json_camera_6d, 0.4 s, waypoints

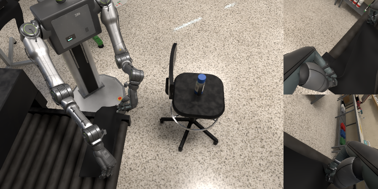R -198 423 1232, -24 83 50, 85 43 -31, 0, tips 15 47 148, 25 59 149, 5 61 150, -15 57 145, -33 60 130. L -137 88 1442, -75 47 47, -56 -82 -6, 0, tips 19 -47 149, 25 -61 150, 5 -56 149, -15 -57 145, -33 -60 130. Camera 2145, -7 -57 -82
{"right": {"position": [-0.198, 0.423, 1.232], "rotation": [0.470, -0.346, 0.812, 0.849, 0.429, -0.308], "gripper": 0.000, "thumb": [0.015, 0.047, 0.148], "index": [0.025, 0.059, 0.149], "middle": [0.005, 0.061, 0.150], "ring": [-0.015, 0.057, 0.145], "little": [-0.033, 0.060, 0.130]}, "left": {"position": [-0.137, 0.088, 1.442], "rotation": [-0.358, 0.309, -0.881, -0.562, -0.825, -0.061], "gripper": 0.000, "thumb": [0.019, -0.047, 0.149], "index": [0.025, -0.061, 0.150], "middle": [0.005, -0.056, 0.149], "ring": [-0.015, -0.057, 0.145], "little": [-0.033, -0.060, 0.130]}}

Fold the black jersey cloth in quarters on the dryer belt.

{"right": {"position": [-0.199, 0.424, 1.231], "rotation": [0.470, -0.345, 0.812, 0.849, 0.429, -0.309], "gripper": 0.000, "thumb": [0.020, 0.064, 0.142], "index": [0.024, 0.050, 0.145], "middle": [0.005, 0.055, 0.147], "ring": [-0.015, 0.057, 0.145], "little": [-0.033, 0.060, 0.130]}, "left": {"position": [-0.126, 0.089, 1.441], "rotation": [-0.358, 0.309, -0.881, -0.562, -0.825, -0.061], "gripper": 0.000, "thumb": [0.019, -0.066, 0.143], "index": [0.024, -0.051, 0.146], "middle": [0.005, -0.052, 0.147], "ring": [-0.015, -0.057, 0.145], "little": [-0.032, -0.060, 0.130]}}
